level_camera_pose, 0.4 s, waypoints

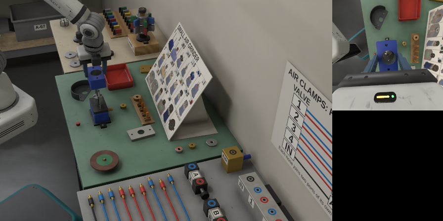R -253 915 1394, -7 97 24, 95 -1 32, 56. Base. Camera 1128, 0 62 79, 100 -1 0
R437729599493597524595499532056 B500500500

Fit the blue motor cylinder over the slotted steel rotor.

R437731599493597524595499532043
